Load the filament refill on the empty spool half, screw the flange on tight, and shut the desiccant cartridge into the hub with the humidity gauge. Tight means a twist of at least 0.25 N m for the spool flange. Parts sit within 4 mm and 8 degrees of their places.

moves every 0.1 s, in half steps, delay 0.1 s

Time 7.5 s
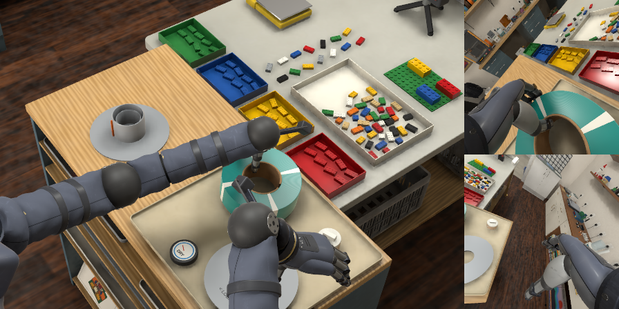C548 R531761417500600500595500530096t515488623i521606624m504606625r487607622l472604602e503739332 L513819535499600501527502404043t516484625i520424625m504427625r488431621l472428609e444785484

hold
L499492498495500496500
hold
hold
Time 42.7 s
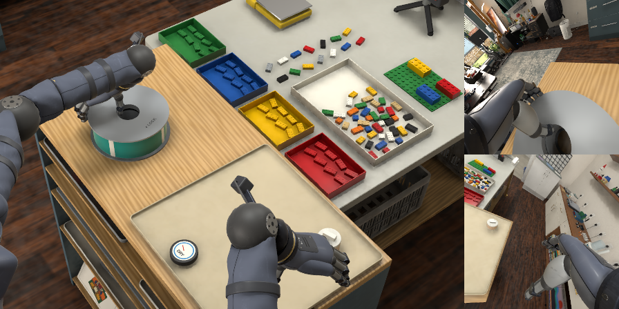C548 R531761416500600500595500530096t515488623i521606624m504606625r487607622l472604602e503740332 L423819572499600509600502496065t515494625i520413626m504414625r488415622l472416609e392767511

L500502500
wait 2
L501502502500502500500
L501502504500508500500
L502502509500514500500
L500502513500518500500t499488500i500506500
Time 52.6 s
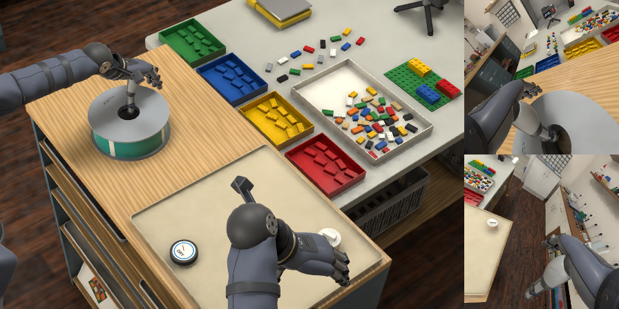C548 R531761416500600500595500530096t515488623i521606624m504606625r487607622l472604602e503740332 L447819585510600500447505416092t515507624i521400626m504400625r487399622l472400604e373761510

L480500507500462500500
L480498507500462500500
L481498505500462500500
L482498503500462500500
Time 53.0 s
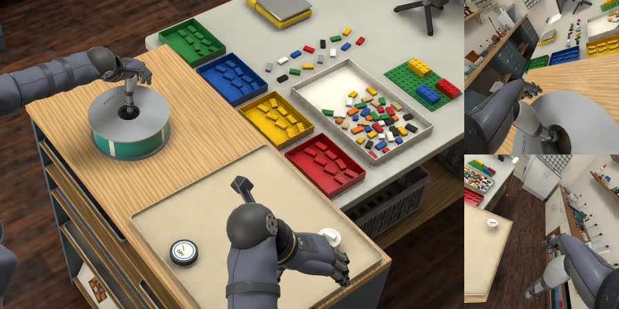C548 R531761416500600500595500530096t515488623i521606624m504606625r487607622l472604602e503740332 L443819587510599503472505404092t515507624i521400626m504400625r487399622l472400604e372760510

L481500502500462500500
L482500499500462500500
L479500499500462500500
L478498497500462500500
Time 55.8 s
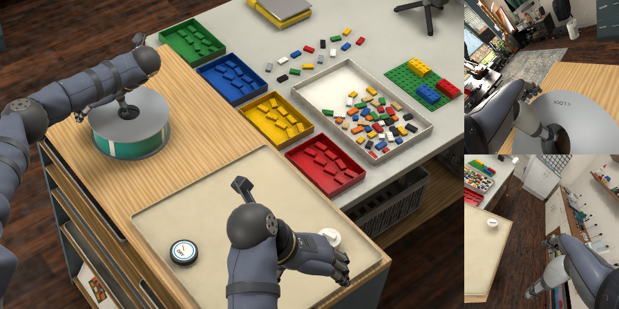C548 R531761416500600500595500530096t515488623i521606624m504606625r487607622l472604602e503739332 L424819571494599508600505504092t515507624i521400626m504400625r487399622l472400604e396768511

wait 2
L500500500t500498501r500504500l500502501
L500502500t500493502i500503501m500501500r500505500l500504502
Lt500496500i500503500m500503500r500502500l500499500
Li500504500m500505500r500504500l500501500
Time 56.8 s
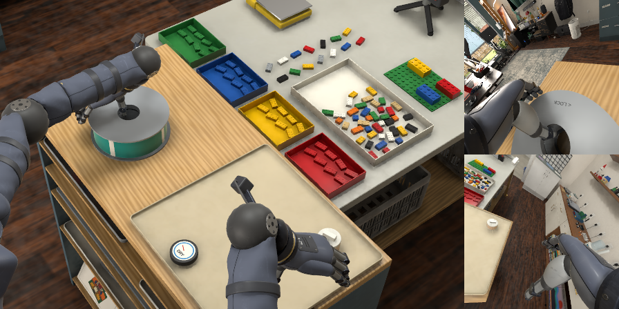C548 R531761416500600500595500530096t515488623i521606624m504606625r487607622l472604602e503739332 L424820571494599509600505505081t515501625i521405626m504406625r488407622l472405607e396768511

Lt500497500i500503500m500505500r500504500l500507502
Lt500497500i500503500m500505500r500504500l500508501
Lt500497500i500503500m500500499r500504500
Lt500497500i500503500m500499500r500505500l500504500
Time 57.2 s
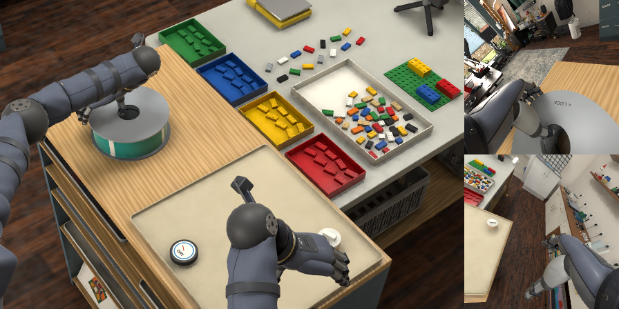C548 R531761416500600500595500530096t515488623i521606624m504606625r487607622l472604602e503739332 L423820571494599509600505505071t515496625i521410626m504411625r488413622l472415609e396768511

L502500499t500497500i500503500r500504500l500504500
Lt500502500i500503500r500505500l500505500
Lt500498500i500500499m500501500r500500499l500495500
Lt500492500i500502500m500503500
Lt500486500i500505501m500504500
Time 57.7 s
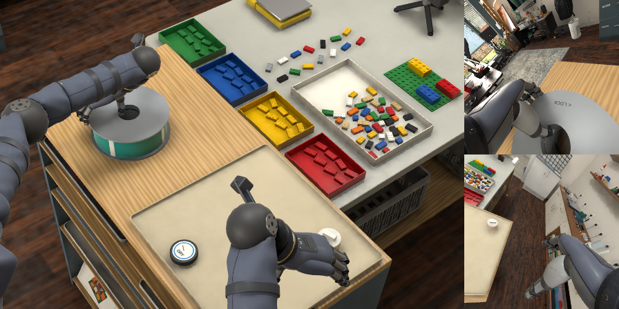C548 R530761416500600500595500530096t515488623i521606624m504606625r487607622l472604602e503739332 L423820571494599509600505505069t515495625i521412625m504410625r488416621l472416610e396768511

Lt500487500i500507501r500502500
Lt500487500i500509500m500506500r500504500l500502500
L498498501500502500500m500506499
L498498504500508500500t501487499
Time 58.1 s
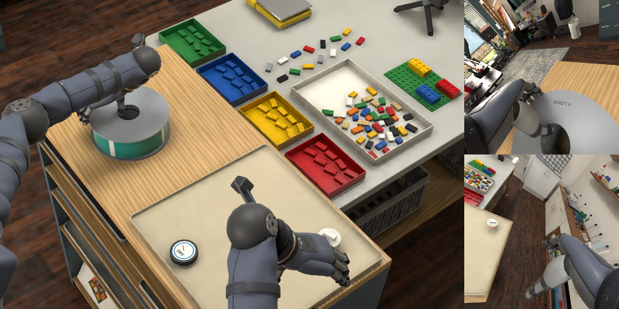C548 R531761416500600500595500530096t515488623i521606624m504606625r487607622l472604602e503739332 L424820571494599509600505504066t515493625i521412626m504411626r487416621l472414609e396768511

L500498507500514500500
L500498510500518500500t501486499i499507500
L500500513500524500500
L501500514500532500500e478488504
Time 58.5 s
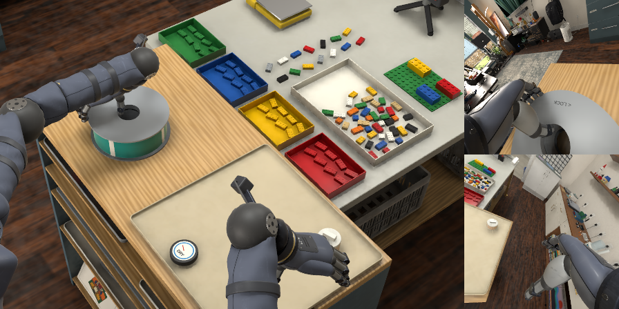C548 R531761416500600500595500530096t515488623i521606624m504606625r487607622l472604602e503739332 L424820573495599509600505493066t515494624i521413626m503412625r487416621l472415609e394768511

L502500519500534500500
L505500519500536500500
L506500518500536500500
L506500518500536500500
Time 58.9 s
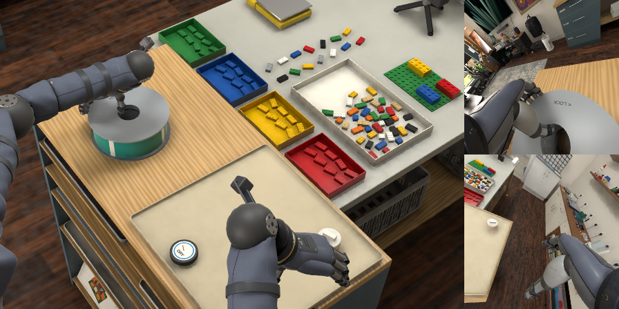C548 R531761416500600500595500530096t515488623i521606624m504606625r487607622l472604602e503739332 L424820577498599510594505468066t515494624i521413626m503412625r487416621l472415609e389766511

L508498517500536500500
L509498516500536500500
L509500516502536499500
L512500516502538499500
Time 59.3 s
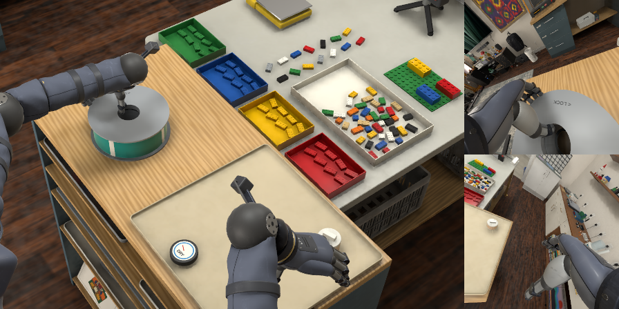C548 R531761416500600500595500530096t515488623i521606624m504606625r487607622l472604602e503739332 L426820580500600510582505444066t515494624i521413626m503412625r487416621l472415609e384765511

L512498516500538500500
L514498515500536500500
L515498513500536500500
L515498513500536500500
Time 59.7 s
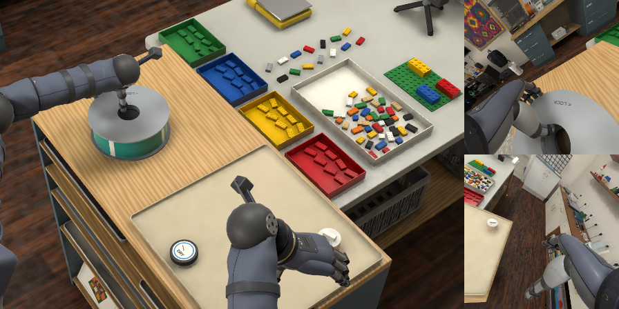C548 R531761416500600500595500530096t515488623i521606624m504606625r487607622l472604602e503739332 L429820584503600509564505423066t515494624i521413626m503412625r487416621l472415609e380763511

L516498511502536499500
L517500509502536499500
L517500509500536500500
L519498508500536500500
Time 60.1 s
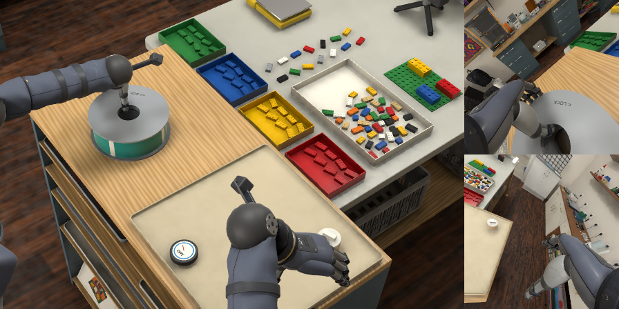C548 R531761416500600500595500530096t515488623i521606624m504606625r487607622l472604602e503739332 L433820586506599508540505409066t515494624i521413626m503412625r487416621l472415609e376762510

L520498507500536500500
L519498505502536499500
L520498503502536499500
L520498503500536500500
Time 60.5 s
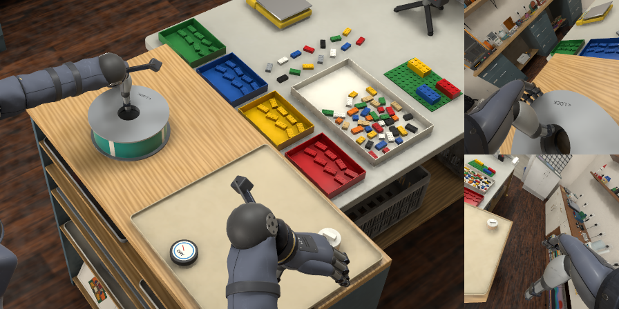C548 R531761416500600500595500530096t515488623i521606624m504606625r487607622l472604602e503739332 L437820587508599507514506401066t515494624i520413626m503412625r487416621l472415609e373761510

L521498501500536500500
L522498499500536500500
L520498497500536500500
L519498495499536498500
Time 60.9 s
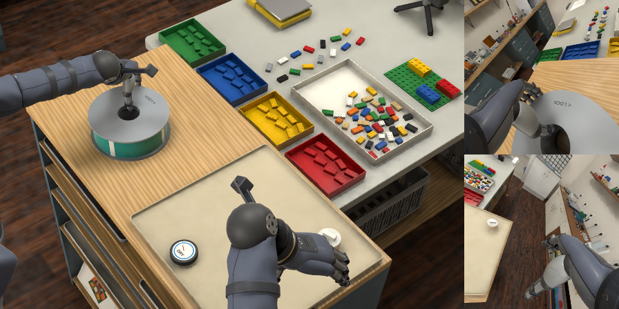C548 R531761416500600500595500530096t515488623i521606624m504606625r487607622l472604602e503739332 L441820587509600504487505401066t515494624i521413626m503412625r487416621l472415609e372760510

L518498494499536498500
L517498492500536500500
L517498492500536500500
L518498491500536500500
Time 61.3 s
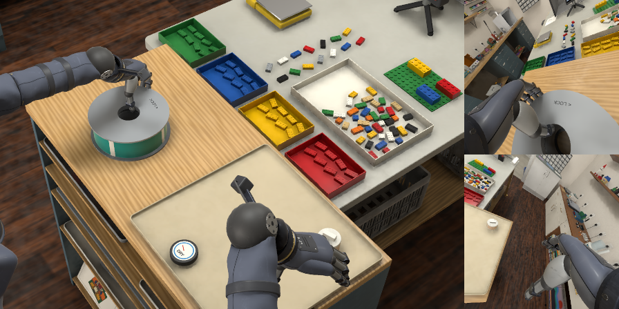C548 R531761416500600500595500530096t515488623i521606624m504606625r487607622l472604602e503739332 L445820586510600501461505408066t515494624i521413626m503412625r487416621l472415609e372760510

L518498491500538500500
L519498488500538500500
L519498488502536499500
L516496488500536500500
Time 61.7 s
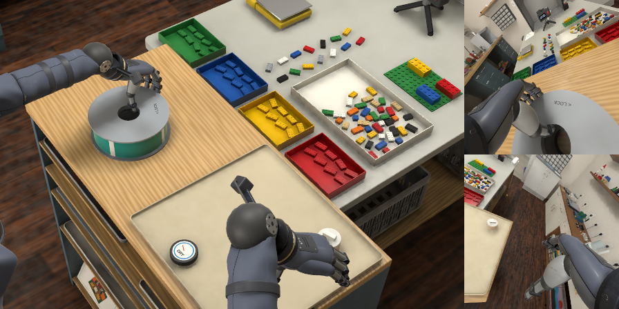C548 R531761416500600500595500530096t515488623i521606624m504606625r487607622l472604602e503739332 L449820584510600498437505423066t515494624i520413626m503412625r487417621l472415609e373761510

L515496486500536500500
L513498485500536500500
L512498483500538500500
L511498481500538500500
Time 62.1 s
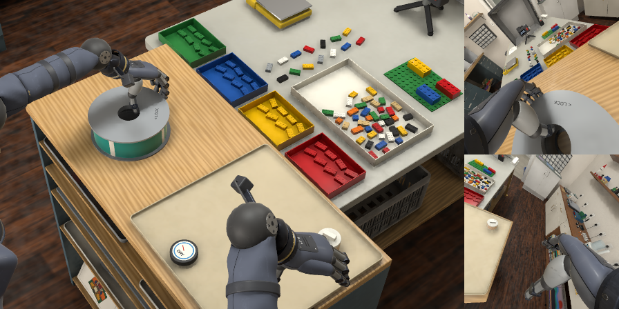C548 R531761416500600500595500530096t515488623i521606624m504606625r487607622l472604602e503739332 L452820581509600496419505442066t515494624i520413626m503412625r487417621l472415609e376763510

L511500481500538500500t500485500i500506500
L508500481500536500500e525504503
L507500480500536500500
L507500480500536500500
